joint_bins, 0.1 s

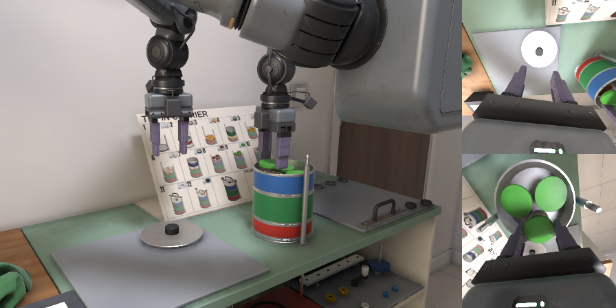R joints 108 -1 -104 115 -69 10 124, 308 55 184, 0 0 -100, -99 15 0, 59. L joints 120 51 -121 121 -74 12 -38, 419 266 217, 0 0 -100, -25 -97 0, 50. Torso joints 482. Base. Camera -370 693 414, 78 -59 -23, -60 -80 1

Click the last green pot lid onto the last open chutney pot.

126 127 126 126 129 126 127 132 128 128 128 128 128 128 128 136 128 128 128 128
